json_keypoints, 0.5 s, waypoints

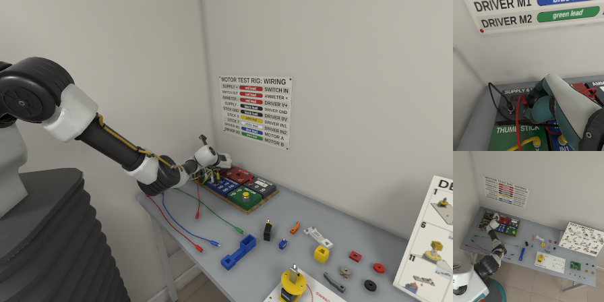R 537 -563 58, 63 15 -76, 23 -97 0, 3, tips 15 33 124, 16 59 125, 6 44 74, -10 40 66, -21 39 59. Base. Camera -463 -476 580, 91 -11 -41, -15 -99 -7
{"arm": {"points": [460.9, -580.7, 148.7, 534.2, -551.3, 57.6, 539.5, -574.2, 57.6], "thumb": [15.2, 32.9, 124.0], "index": [15.7, 59.2, 125.4], "middle": [6.4, 43.6, 74.2], "ring": [-9.9, 40.2, 66.0], "little": [-21.4, 39.1, 59.4]}, "base": [0.0, 0.0, 0.000]}

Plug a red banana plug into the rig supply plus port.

{"arm": {"points": [460.1, -580.4, 145.9, 533.9, -552.6, 54.8, 538.5, -572.2, 54.8], "thumb": [18.1, 61.5, 113.4], "index": [21.1, 30.1, 112.8], "middle": [6.4, 43.6, 71.2], "ring": [-9.9, 40.2, 63.0], "little": [-20.4, 39.1, 56.4]}, "base": [-0.1, 0.1, 0.000]}
